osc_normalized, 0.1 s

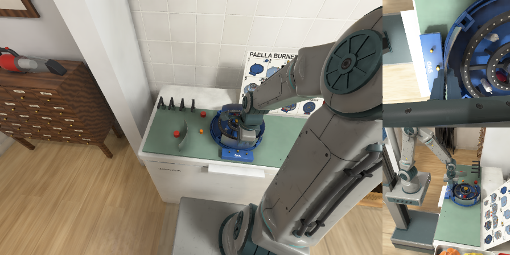R 396 9 88, 1 0 -100, 100 0 1, 3. Base. Camera -1 160 661, 62 8 -78, 13 -99 0

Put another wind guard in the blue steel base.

[0.002, 0.000, -0.015, 0.000, 0.000, 0.000, 0.99, 0.000, 0.000, 0.000]
